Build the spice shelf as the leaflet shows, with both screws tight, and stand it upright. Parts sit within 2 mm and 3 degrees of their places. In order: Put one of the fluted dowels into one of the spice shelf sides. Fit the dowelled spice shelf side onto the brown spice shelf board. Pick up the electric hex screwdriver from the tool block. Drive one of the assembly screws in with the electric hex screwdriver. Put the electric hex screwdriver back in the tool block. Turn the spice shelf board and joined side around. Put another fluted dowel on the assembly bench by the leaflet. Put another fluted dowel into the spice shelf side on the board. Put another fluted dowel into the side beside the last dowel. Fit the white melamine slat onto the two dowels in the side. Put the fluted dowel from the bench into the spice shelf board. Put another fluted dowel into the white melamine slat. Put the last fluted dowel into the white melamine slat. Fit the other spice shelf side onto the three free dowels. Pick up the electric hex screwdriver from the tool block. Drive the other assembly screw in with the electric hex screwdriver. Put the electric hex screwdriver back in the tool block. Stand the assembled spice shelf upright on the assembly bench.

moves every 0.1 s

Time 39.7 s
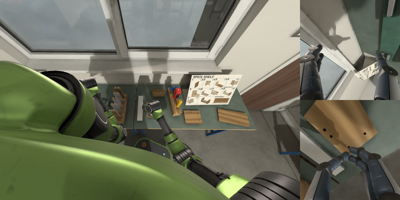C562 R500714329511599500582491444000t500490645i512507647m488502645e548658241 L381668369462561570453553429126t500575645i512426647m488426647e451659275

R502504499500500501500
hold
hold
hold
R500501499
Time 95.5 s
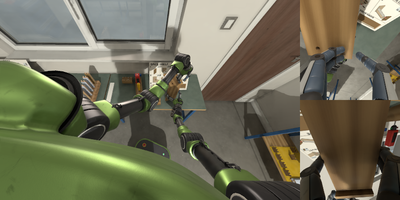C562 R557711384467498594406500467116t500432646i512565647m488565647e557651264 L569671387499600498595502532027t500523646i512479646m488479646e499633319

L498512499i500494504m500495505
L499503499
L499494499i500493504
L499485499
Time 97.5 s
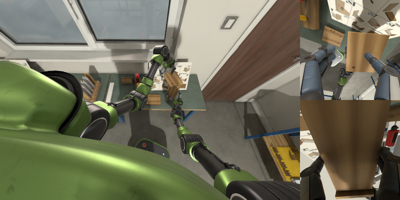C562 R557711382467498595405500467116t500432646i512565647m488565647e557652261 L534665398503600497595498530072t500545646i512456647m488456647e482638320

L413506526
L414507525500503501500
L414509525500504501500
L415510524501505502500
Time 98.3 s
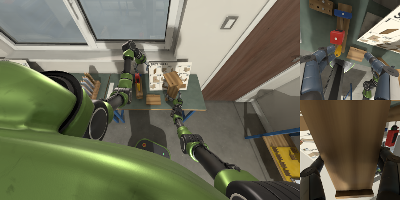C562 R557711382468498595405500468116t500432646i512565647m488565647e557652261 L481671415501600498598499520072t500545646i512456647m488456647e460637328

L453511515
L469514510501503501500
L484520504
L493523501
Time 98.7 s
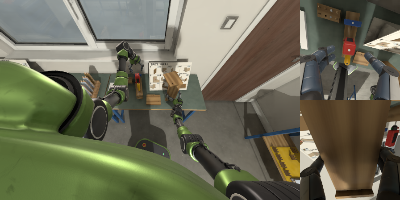C562 R557711382468498595405500468116t500432646i512565647m488565647e557652261 L471676419500600499599500516072t500545646i512456647m488456647e455635331

L498519499
hold
hold
hold
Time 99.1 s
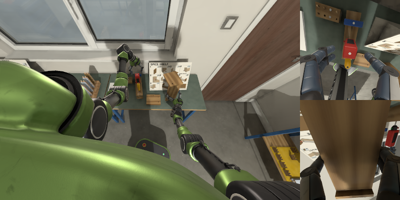C562 R557711382468498595405500468116t500432646i512565647m488565647e557652261 L471680419500600499599500516072t500545646i512456647m488456647e455636330

hold
L501499499
L501499498501501500500
L503503494502505502500
L505508490502510504500
L506517490502511504500
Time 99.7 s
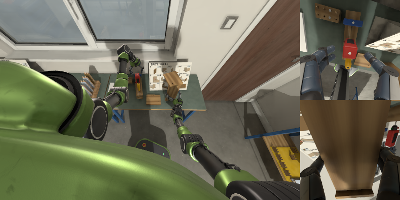C562 R557711382468498595405500468116t500432646i512565647m488565647e557652261 L471681418498600501599502512072t500545646i512456647m488456647e455637329

L504524492502509503500
L502533495
L499540497
L498544499
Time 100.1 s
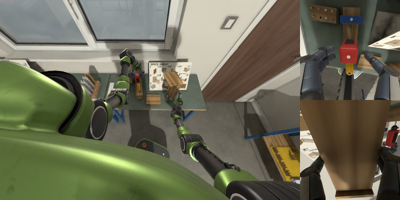C562 R557711382468498595405500468116t500432646i512565647m488565647e557652261 L472690416496600503600504505072t500545646i512456647m488456647e456638327

L498545499
L498541499
L499535499
L499523499
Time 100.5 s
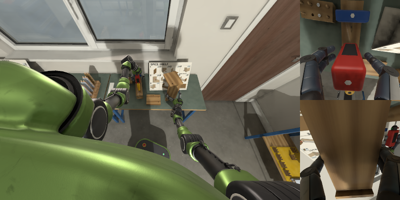C562 R557711382468498595405500468116t500432646i512565647m488565647e557652261 L471704417496600502600504504072t500545646i512456647m488456647e456638328

hold
hold
hold
hold
hold
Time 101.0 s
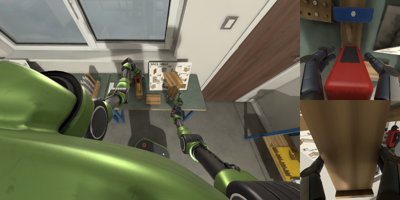C562 R557711382468498595405500468116t500432646i512565647m488565647e557652261 L471707417496600503600504505072t500545646i512456647m488456647e455637328

hold
L502499499
hold
Rt500541504i500458501
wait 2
Lt500495500i500505500m500505500
hold
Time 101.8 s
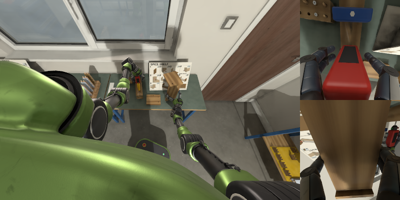C562 R557711382468498595405500468116t500432646i512565647m488565647e557652261 L471707417496600503600504505071t500545646i512457647m488457647e456637328

Lt500495500i500505500
Lt500495500i500505500m500505500
Lt500495500i500505500m500505500
Lt500495500i500505500m500505500
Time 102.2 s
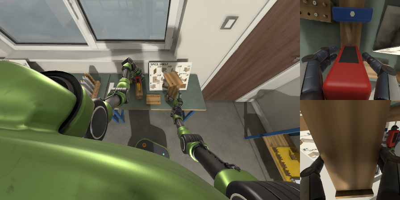C562 R557711382468498595405500468116t500432646i512565647m488565647e557652261 L471707417496600503600504505058t500538646i512463647m488463647e456637328

Lt500495500i500505500m500505500
Lt500495500i500505500m500505500
Lt500495500i500505500m500505500
Lt500495500i500505500m500506500
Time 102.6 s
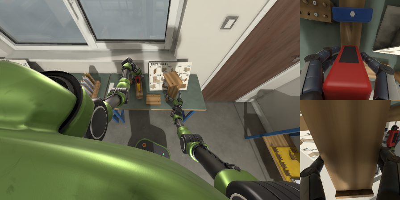C562 R557711382468498595405500468116t500432646i512565647m488565647e557652261 L471707417496600503600504505047t500532646i512468647m488468647e456637328

Lt500495500i500505500m500506500
Lt500495500i500505500m500506500
Lt500495500i500500499m500506500
Lt500492498i500506499m500506498
Lt500477491i500518495m500518494
Lt500465482i500529490m500529488
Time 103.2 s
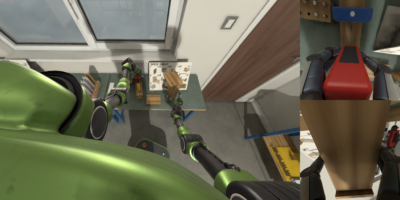C562 R557711382468498595405500468116t500432646i512565647m488565647e557652261 L471708417496600503600504505036t500526645i512472646m488473647e456637328

Lt500462479i500532487m500532486
Lt500462480i500533487m500533486
L501491499
L501480499
L501466499
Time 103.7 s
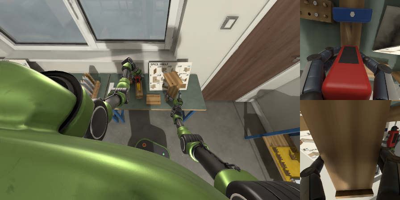C562 R557711382468498595405500468116t500432646i512565647m488565647e557652261 L471706417496600503600504505035t500525644i512473646m488474646e456637328

L501455499
L501449498
L501445498
L500449499500499501500
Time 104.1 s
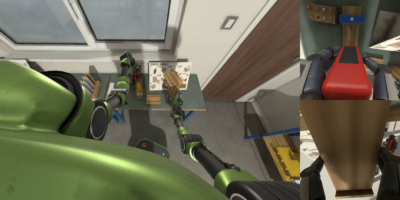C562 R557711382468498595405500468116t500432646i512565647m488565647e557652261 L472692417496600503600504505035t500525644i512473646m488474646e456638327

L498457501499497501500
L492470506499490501500
L483481513498482501500
L471490523498470501500
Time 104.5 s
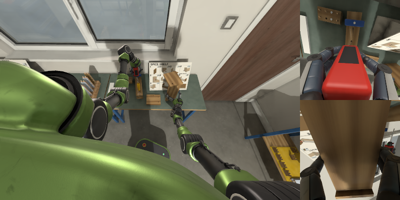C562 R557711382468498595405500468116t500432646i512565647m488565647e557652261 L469681418495600502599505513035t500525644i512473646m488474646e455636329

L459495533497459500500
L450499542498450499500
L446503549500445498500
L446505550502446498500
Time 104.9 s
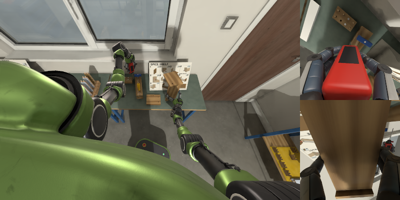C562 R557711382468498595405500468116t500432646i512565647m488565647e557652261 L456681430496600496581506558035t500525644i512473646m488474646e450629336

L451504546504451498500
L460504535505462499500
L472506523505474499500
Rt500540504i500457501m500457501 L484513512504485500500
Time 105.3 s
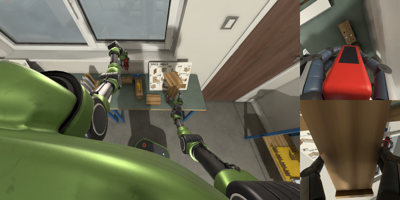C562 R557711382468498595405500468116t500432646i512565647m488565647e557652260 L442683443500600498547502588035t500525644i512473646m488474646e446620343

L492520505
L497520501
L499513499
hold
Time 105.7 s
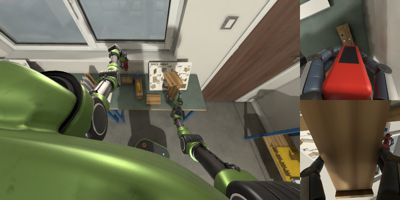C562 R557711382468498595405500468116t500432646i512565647m488565647e557652260 L440690445500600499541501591035t500525644i512473646m488474646e445618345

hold
hold
hold
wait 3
L501497497
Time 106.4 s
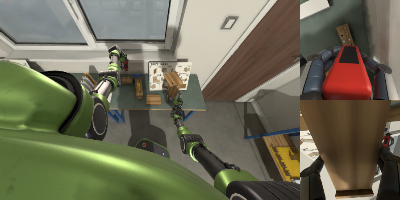C562 R557711382468498595405500468116t500432646i512565647m488565647e557652260 L440690445500600500541500591035t500525644i512473646m488474646e445618345

hold
hold
hold
hold
L500501498500500501500
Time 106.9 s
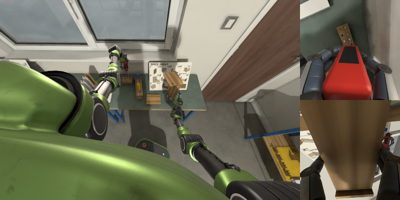C562 R557711382468498595405500468116t500432646i512565647m488565647e557652260 L440690445500600500541500591035t500525644i512473646m488474646e445618344

L500505498500500503500
L499508498499500504500
L499508497499500504500
Lt500463481m500533486
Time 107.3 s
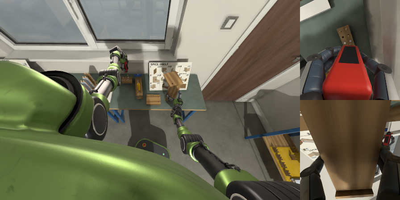C562 R557711382468498595405500468116t500432646i512565647m488565647e557652260 L439694445496600499541503591035t500525644i512473646m488474646e445617345

L501501498
L501498498
hold
hold
hold
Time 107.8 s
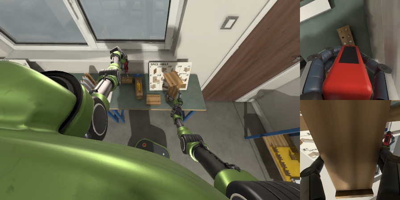C562 R557711382468498595405500468116t500432646i512565647m488565647e557652260 L439694445496600499541503591035t500525644i512473646m488474646e445616346

hold
L500498498501500501500
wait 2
L501497498
hold
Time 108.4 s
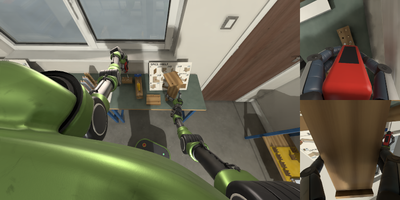C562 R557711382468498595405500468116t500432646i512565647m488565647e557652260 L439694445495600499541503591035t500525644i512473646m488474646e446617345

L501497498
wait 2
L500500498
L500502498499500499500
L500504498
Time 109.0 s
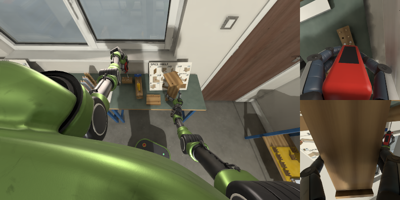C562 R557711382468498595405500468116t500432646i512565647m488565647e557652261 L439695445495600499541503591035t500525644i512473646m488474646e445616346

L500504498
hold
L501502496
Rt500539504
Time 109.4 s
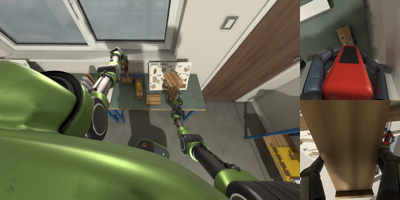C562 R557711382468498595405500468116t500432646i512565647m488565647e557652261 L439696446496600499541503591035t500525644i512473646m488474646e445612349

hold
hold
hold
hold
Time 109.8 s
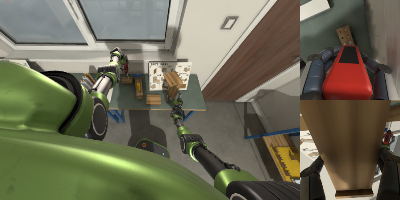C562 R557711382468498595405500468116t500431646i512564647m488564647e557652261 L439696445496600498541503591035t500525644i512473646m488474646e445612348

hold
hold
L501493497
L501487497
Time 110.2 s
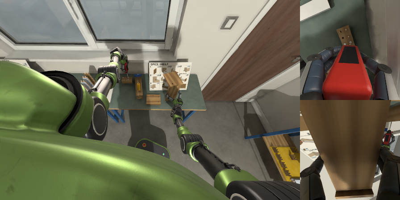C562 R557711382468498595405500468116t500431646i512564647m488564647e557652261 L439696445496600498541503591035t500525644i512473646m488474646e445612348

L501480497
L501475498
L501470497
L501467497
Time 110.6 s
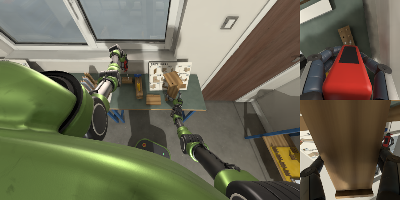C562 R557711382468498595405500468116t500431646i512564647m488564647e557652260 L439689445496600499541503591035t500525644i512473646m488474646e446618345

L501466497
L501468498
L501476498t500464482
hold
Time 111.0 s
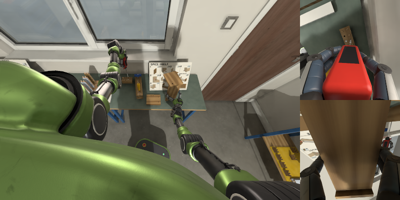C562 R557711382468498595405500468116t500431646i512564647m488564647e557652260 L439680445496600499541503591035t500525644i512473646m488474646e446620343

hold
hold
hold
L510491493499502501500
L521484487498504502500
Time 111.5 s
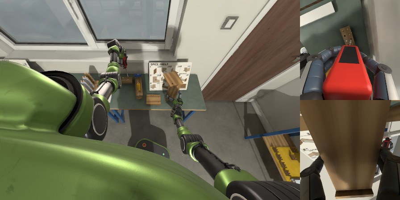C562 R557711382468498595405500468116t500431646i512564647m488564647e557652260 L440680444496600498541504591035t500525644i512473646m488474646e446620343

L537474476496508503500
L549465467495511504500
L559459460495513504500
L565457456496514504500
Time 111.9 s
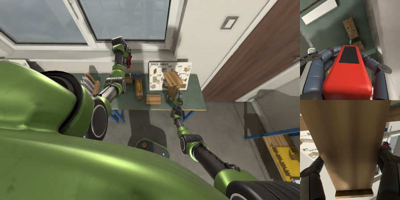C562 R557711382468498595405500468116t500431646i512564647m488564647e557652260 L453671436492600495550509586035t500525644i512473646m488474646e453627338

L568457455497514503500
L570457455498513502500
L570457457500513501500
L571458458501513500500
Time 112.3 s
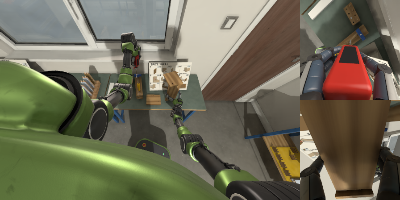C562 R557711382468498595405500468116t500431646i512564647m488564647e557652261 L474658422488599495562512578035t500525644i512473646m488474646e462633332

L571457459502512500500
L572456459503512499500
L572455460504512498500
L572456460504512498500
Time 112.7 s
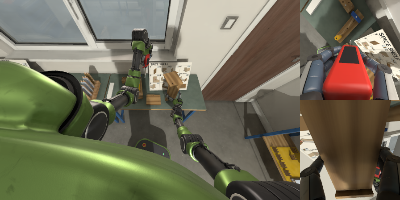C562 R557711382468498595405500468116t500431646i512564647m488564647e557652261 L496644410488599500572508569035t500525644i512473646m488474646e472635328

L572456461503512498500
L573456462502511498500
L575455464501511497500
L576456465500512497500
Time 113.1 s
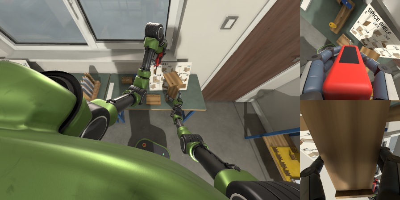C562 R557711382468498595405500468116t500431646i512564647m488564647e557652261 L519631399490599505580505560035t500525644i512473646m488474646e483633327

L576457467499512497500
L574459468497512497500
L564465472497510497500
L552472476497508497500
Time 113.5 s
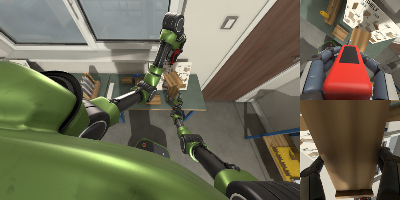C562 R556711382468498595405500468116t500431646i512564647m488564647e557652261 L542619389494600504587503549035t500525644i512473646m488474646e496624328

L535484481498506498500
L521495485
L508508486499502499500
L500519487
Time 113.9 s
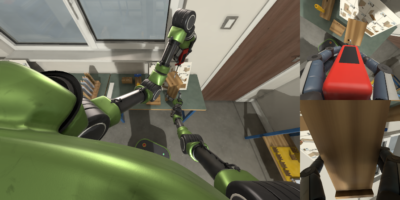C562 R556711382468498595405500468116t500431646i512564647m488564647e556652261 L551616384496600502590503544035t500525644i512473646m488474646e501622327

L496524487
L495525487i500533487m500534485
L496517490
hold
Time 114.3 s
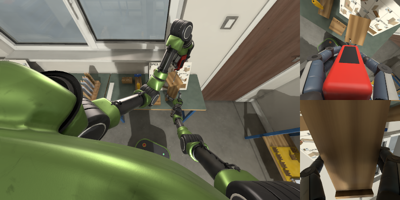C562 R557711382468498595405500468116t500431646i512564647m488564647e557652261 L550624380496600502590503544035t500525644i512473646m488474646e499628323

hold
hold
hold
hold
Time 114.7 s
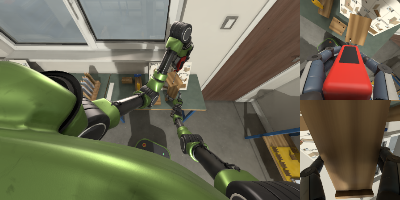C562 R556711382468498595405500468116t500431646i512564647m488564647e557652261 L550625379496600502590503544035t500525644i512473646m488474646e498629322

L499499499
L499499500
hold
L499499500
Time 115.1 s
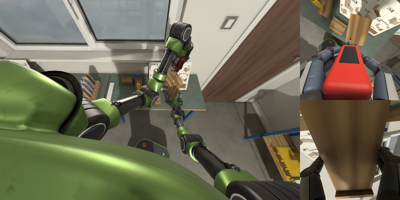C562 R556711382468498595405500468116t500431646i512564647m488564647e557652261 L549625380496600502590503544035t500525644i512473646m488474646e498629322

hold
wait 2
L498502500499500500500
L497506502499500499500
hold
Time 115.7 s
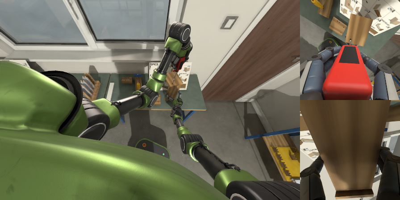C562 R556711382468498595405500468116t500431646i512564647m488564647e556652261 L549626380496600501590503544035t500525644i512473646m488474646e498629322

L498503502499500499500
hold
L499499499
hold
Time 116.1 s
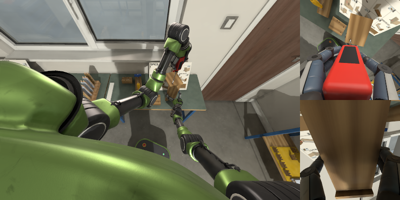C562 R557711382468498595405500468116t500431646i512564647m488564647e557652261 L549627381497600500590502544035t500525644i512473646m488474646e497629322

hold
L499503498
L499507499
L500510499
